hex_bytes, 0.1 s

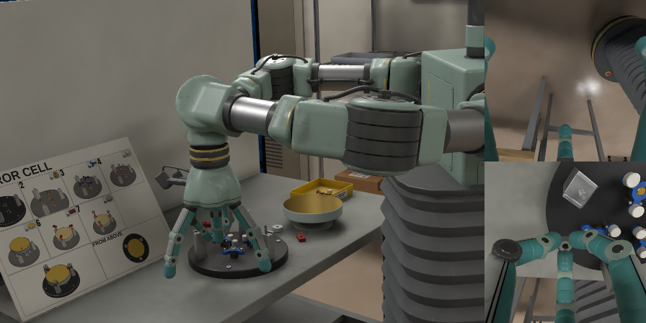R -96 557 1411, 0 100 0, 92 0 40, 10, tips 0 -13 146, 11 6 147, -11 6 146. L -65 434 1008, 0 100 0, -2 0 100, 142, tips 0 82 147, 71 -41 147, -71 -41 147. Base. Camera 647, -2 27 96, 100 6 0

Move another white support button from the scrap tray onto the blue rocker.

7B07EC789800800800FFF800800800800800800800800800800800800800800800000800800800800800800800800800800800800
